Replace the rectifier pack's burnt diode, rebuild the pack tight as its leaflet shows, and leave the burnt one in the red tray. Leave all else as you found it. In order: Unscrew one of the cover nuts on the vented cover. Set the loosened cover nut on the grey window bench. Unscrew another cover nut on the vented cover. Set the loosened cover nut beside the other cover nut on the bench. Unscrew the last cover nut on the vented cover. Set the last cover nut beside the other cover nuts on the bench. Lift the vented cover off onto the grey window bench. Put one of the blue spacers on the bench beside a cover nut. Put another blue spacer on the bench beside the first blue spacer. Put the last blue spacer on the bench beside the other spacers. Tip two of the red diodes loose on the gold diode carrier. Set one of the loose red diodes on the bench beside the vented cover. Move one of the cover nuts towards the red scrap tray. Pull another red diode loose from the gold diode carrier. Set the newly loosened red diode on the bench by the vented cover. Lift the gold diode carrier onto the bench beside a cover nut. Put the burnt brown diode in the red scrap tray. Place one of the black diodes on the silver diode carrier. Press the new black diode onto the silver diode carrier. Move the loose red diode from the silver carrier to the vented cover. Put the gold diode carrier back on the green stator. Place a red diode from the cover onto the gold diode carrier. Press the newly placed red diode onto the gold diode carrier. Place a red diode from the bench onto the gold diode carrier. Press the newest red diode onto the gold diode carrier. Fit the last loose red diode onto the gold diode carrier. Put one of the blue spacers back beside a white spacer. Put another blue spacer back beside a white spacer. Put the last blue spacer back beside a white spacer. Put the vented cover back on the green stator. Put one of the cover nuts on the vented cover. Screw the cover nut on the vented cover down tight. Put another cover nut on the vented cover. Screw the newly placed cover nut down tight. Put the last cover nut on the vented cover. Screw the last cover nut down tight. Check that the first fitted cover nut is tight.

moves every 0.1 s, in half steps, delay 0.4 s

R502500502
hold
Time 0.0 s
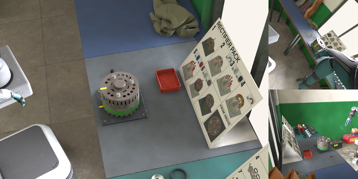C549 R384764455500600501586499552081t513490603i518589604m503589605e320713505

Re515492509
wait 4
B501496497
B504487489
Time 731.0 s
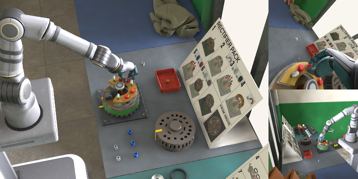C549 R485791510499600501588500547007t512530604i520550605m505550605e393707496

R500506500496500502500t507536478i496480490m499482490
R500506500494500503500t507537476i496479489m499482489
R502506502494500503500t507537476i496478489m500482490
R502508502494500503500m499481489
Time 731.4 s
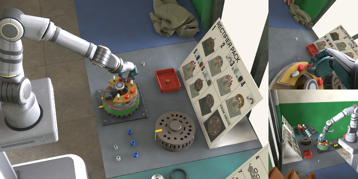C549 R485791510500600501588500547007t512530604i520550605m505550605e393707496

hold
R500510500
R500510500
R500512500
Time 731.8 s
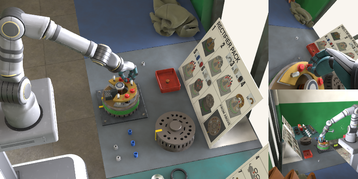C549 R485791510498600497588503547004t512533603i520550605m504549605e394708498

hold
R500512502
R500514502t508535477i495477488
hold
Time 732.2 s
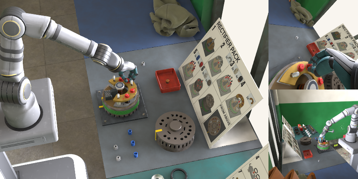C549 R485792510498600497589503546004t512533603i521550605m505549605e394708499

R500514500
R500516500t507536476i495479490
hold
hold
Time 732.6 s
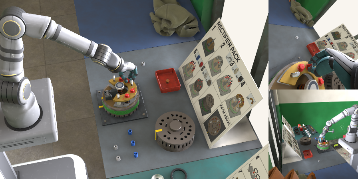C549 R485792510498600497589503546004t512532603i521549605m506549605e394708499

hold
R500514502
hold
R500512502
R498510500
R498508500
R498506500500500500500
hold
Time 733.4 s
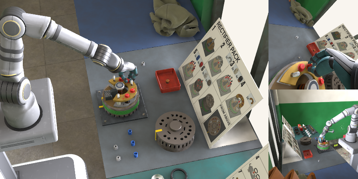C549 R485792510499600497589503546004t512532603i521549605m506549605e394708499

R498506500
R498506500502500500500
R496508500
hold
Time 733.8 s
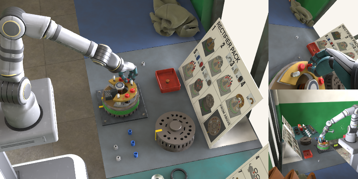C549 R485792510499600496589503546004t512533603i522549605m506549605e394708499

R496508500500498500500
hold
hold
R498510500
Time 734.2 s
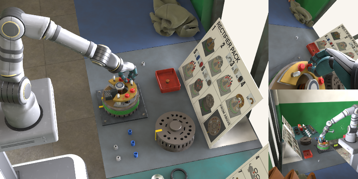C549 R485792510500600497589502546004t512533603i522549605m506549605e393708497

hold
R498512500
hold
hold
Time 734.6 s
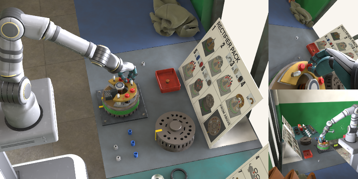C549 R485792510500600498589501547004t512533603i522550605m506549605e393707497

hold
R498514500
hold
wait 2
R496512500500500502500t506531482i495482492m498484491
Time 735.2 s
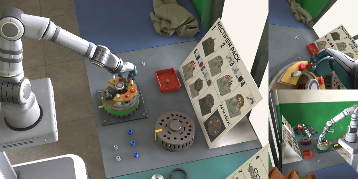C549 R485792510501600498588501547004t512533603i522550605m506549605e393707497

Rt505524488i496485494m499487493
R498510500t503518492i496489496m498490495
R498508500502500502500t502515494i496490496m498492496
R498506500t502513495i496492497m498493497
R500504498t503511496m500494497
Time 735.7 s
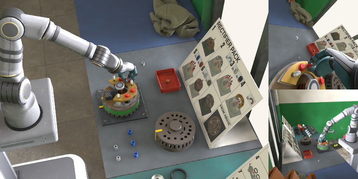C549 R485792510501600498589500546004t512533603i522550605m507549605e393707497

R500502498502500500500t503510497i497493498m500494498
Rt503509497m500495498
R500500498t503509497i498494498
Ri499494498
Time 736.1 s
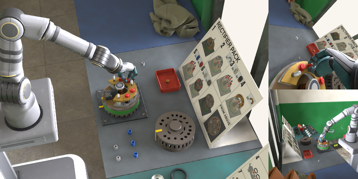C549 R484792510501600499589500546005t511532603i521550605m505550605e393707496

Rt502509497m500496498
Ri499496499
Rt501507498m500497499
hold
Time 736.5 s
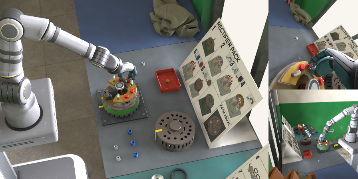C549 R484792510501600499589499546006t511531604i520550606m505550605e393707495

hold
R502500500t500503499i500499499m500498499
Rt500500499i500499500m500500499
Rt500499500i500501500m500501500
R502500500t500498500i500502500m500502500
Rt500498500i500503500m500503500
Rt500497500i500504500m500504500
hold
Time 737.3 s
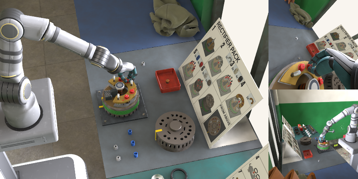C549 R484792510501600499589500546003t512532603i520548605m505549604e393707495

Ri500503500m500501500
hold
Ri500502500
Ri500500501
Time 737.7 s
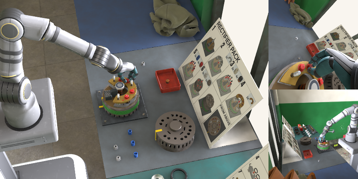C549 R485792510501600499589500546009t512530603i520551605m505552604e393707495

Ri500499500
Ri500499500
R502498498
R500496498502500502500
R500494498
R500492500
R500492500
R500494500502500500500
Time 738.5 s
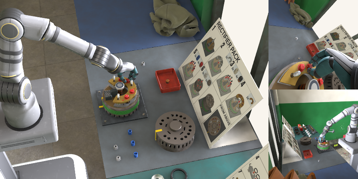C549 R485792510501600499589500546011t512529603i520553605m505553604e393707495

R502494500
R502494498t501498500i500501500m500501500
Rt501497501m500501501
R500498500t501496501
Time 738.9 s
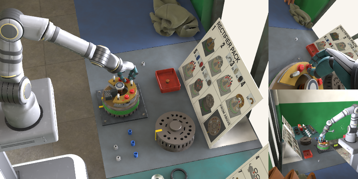C549 R484791510500600500589500546011t512529603i520553605m505553604e393707495

Ri500501500m500501501
hold
hold
Rt500502500i500498500m500497500
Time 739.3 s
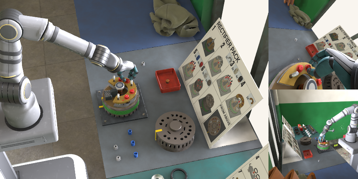C549 R484790510500600501589499546014t512527604i520553605m505554605e392707494

Rt500504500i500496500m500495500
Rm500495500
Rt500504500i500496500m500496499
Rt500500501i500500501m500499499
Rt500503499i500499499m500497498
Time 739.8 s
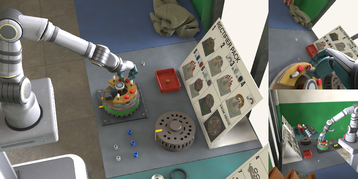C549 R484790510500600501589499546015t513526604i520553605m505553605e392707494

Rt501510496i499496498m500494497
Rt502517493i499492497m500491496
Rm499490496
Rt501508497
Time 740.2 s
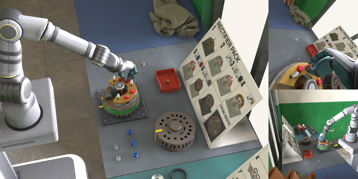C549 R484790510500600501589499546008t513529604i520550605m505550605e392707494

Rt500502500i499498500m500498500
Rt499491504i500502502m501505503
Rt499495502i500502501m501503502
Rt500501500i500499500m500501500
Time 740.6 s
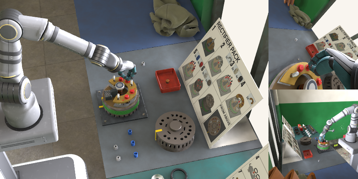C549 R484790510500600501589499546000t514539601i520546604m505543602e392707494

Rt500497501i501503501m500502501
hold
Ri501504501
Ri501504501
R502502498i501504501
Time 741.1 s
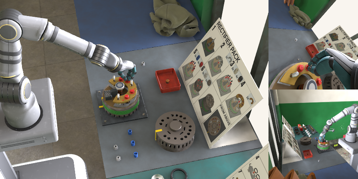C549 R484790510500600501589499546000t513535603i519545604m505545604e392706494

R502504498i501504501
Rm500501500
R502506500i501504502
R500508498
R500508498
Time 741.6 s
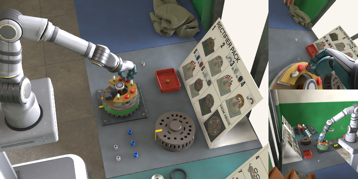C549 R484790510500600501589499546003t513531604i520547605m505547605e392706494

R500510498500500502500
Ri501504501
R500512498
R500514496
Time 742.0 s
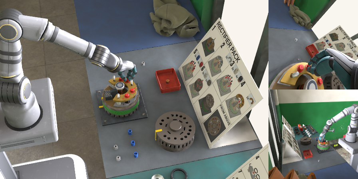C549 R484790510500600501589499546004t513531604i520547606m505548605e392706494

R500514496
R500516496i501505501
R498518496
R498518496m500501502
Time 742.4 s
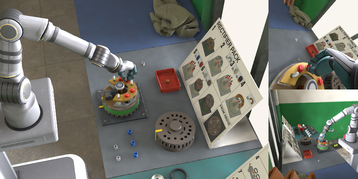C549 R484790510500600502589499546004t513531604i520547605m505548605e393707494

R498518496
Rt500501500i500504501m500502502
Rt501507498i500499500m500499500
hold
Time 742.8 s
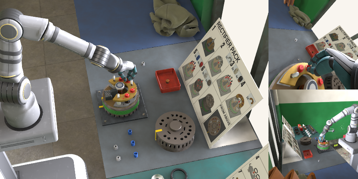C549 R485790511501600502589498546003t513531604i520547605m505547604e393707494

hold
Ri499499500
Rt500504498i499498499m500499500
Rt500505498
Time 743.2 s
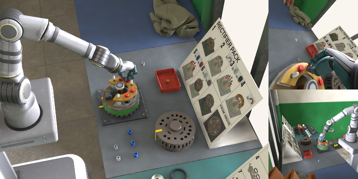C549 R485790511501600502589498546001t513533604i520546604m505547604e393707494

R495518494496500502500t501506498m500498500
Rt501508498i499497500
R495520494496500502500t501508497i499496499m500497499
R498520496496500504500t501509496
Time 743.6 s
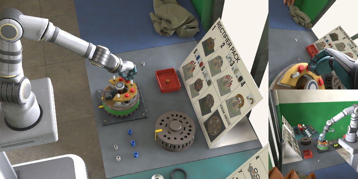C549 R485790511501600502589498546000t513535603i520546604m505546603e393707495

R498522496t501510496m499496499
R498522496496500504500t501507497i499496499m500499500
Rt501506497i499497499
Rt500505498m500501501
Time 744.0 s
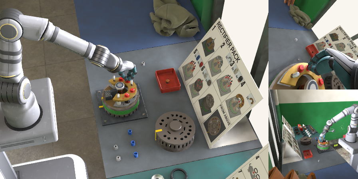C549 R484790511501600501588499547000t513536603i520546604m505545603e393707495

R497522494t500504499i499498500
Rt501506498i499497500
Rt501509497i499496499m500499500
Rt501508497m500501500
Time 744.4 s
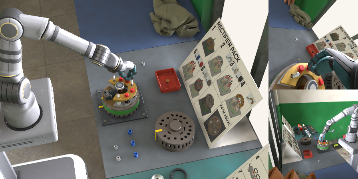C549 R484791511500600500589500547000t513535603i520546604m505543603e393707496

Rt501505499i500498500m500502501
R497520494498500502500t501504499
R498518496500500502500i500499500
R498516496t500502499m500502501
R498512496500500502500t500498501i500502501m500503502
R498510496t499495501i500503501m501504502
R498506498t499494501i500504501m501505502
R498502498500500500500t499492501m501506502
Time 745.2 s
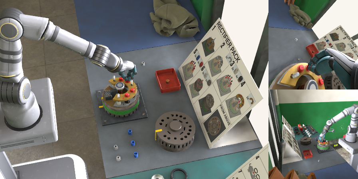C549 R485790511500600501589499547000t513536603i520545604m505544603e393707496

R500498498t499490502i500506501m500508503
R502492498i500507501m500509503
R504484498500498502500t500497500i500507501m500509502
R504476500500494502500t501497499m500510501
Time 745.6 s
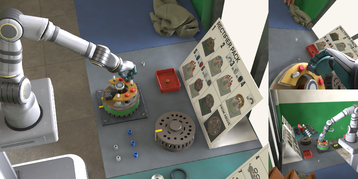C549 R484790511500600501589500547000t513534603i520547604m505546603e393707495

R506472497500490500500t501499500i500501500m500501500
R509472493500490500500t500496500i500502499m500501499
R513474489500490500500
R516478482500490500500t500496500i500503500m500501499
